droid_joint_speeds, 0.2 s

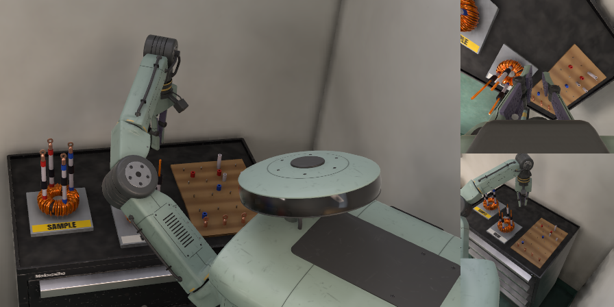R joints -9 123 79 68 -119 -111 -65, 682 -278 170, 0 0 -100, -3 -100 0, 19. Torso joints 618. Base. Camera -288 1022 1244, 41 -72 -56, -83 -56 10

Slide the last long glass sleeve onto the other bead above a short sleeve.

[0.46, -0.21, 0.02, 0.03, 0.22, 0.08, -1.03, 0.84, 0.002, 0.000, 0.000, 0.00]
